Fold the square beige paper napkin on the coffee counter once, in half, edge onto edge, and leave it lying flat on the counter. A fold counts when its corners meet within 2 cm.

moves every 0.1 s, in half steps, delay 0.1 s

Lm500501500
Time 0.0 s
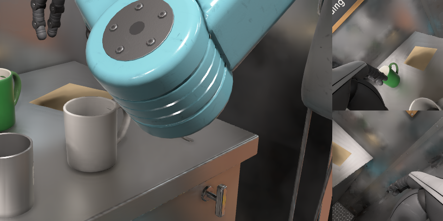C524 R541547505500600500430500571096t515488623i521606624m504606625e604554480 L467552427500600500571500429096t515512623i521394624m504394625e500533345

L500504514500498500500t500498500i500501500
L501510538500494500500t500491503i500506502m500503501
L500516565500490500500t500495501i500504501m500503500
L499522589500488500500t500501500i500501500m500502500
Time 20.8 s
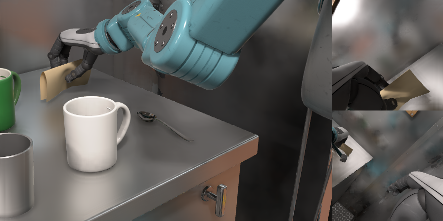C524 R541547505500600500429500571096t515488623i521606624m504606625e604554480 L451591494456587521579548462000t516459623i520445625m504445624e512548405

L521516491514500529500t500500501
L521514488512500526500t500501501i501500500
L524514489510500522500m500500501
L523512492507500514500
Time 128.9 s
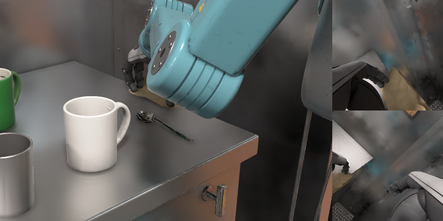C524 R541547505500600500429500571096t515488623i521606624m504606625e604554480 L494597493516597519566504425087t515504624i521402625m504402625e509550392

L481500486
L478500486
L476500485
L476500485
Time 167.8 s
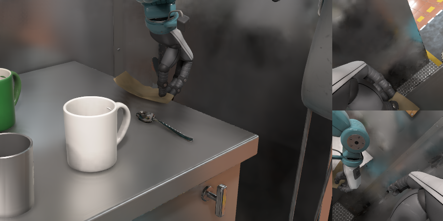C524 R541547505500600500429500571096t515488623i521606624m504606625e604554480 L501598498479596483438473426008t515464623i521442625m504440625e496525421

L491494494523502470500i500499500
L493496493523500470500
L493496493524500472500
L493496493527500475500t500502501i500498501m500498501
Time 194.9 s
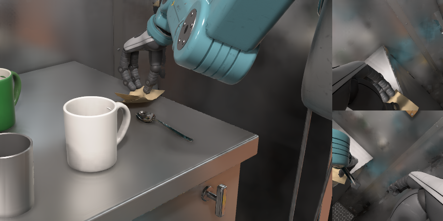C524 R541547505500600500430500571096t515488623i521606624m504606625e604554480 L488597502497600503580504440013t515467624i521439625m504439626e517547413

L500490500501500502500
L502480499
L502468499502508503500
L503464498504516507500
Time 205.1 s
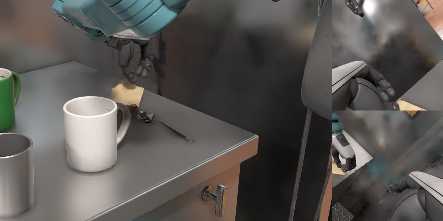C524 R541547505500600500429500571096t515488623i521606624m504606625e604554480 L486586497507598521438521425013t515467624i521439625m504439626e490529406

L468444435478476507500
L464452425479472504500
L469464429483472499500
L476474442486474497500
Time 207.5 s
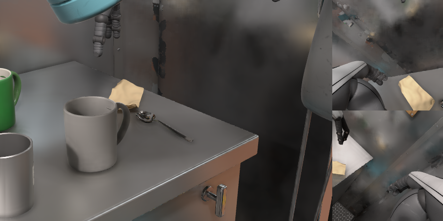C524 R541547505500600500430500571096t515488623i521606624m504606625e603554480 L474566475500600500488500401096t515513623i521394624m504393625e479520381

hold
hold
hold
hold
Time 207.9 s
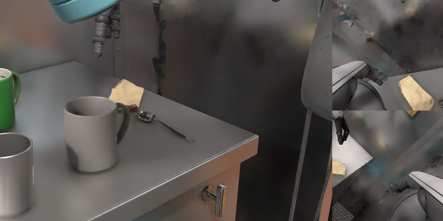C524 R541547505500600500429500571096t515488623i521606624m504606625e603554480 L474566475500600500488500401096t515513623i521394624m504393625e479520381

hold
hold
hold
hold
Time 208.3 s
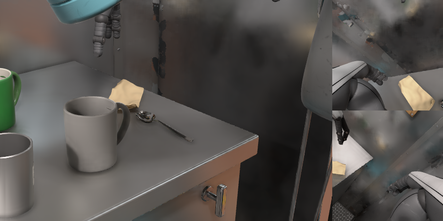C524 R541547505500600500429500571096t515488623i521606624m504606625e603554480 L474566475500600500488500401096t515513623i521394624m504393625e479520381

done
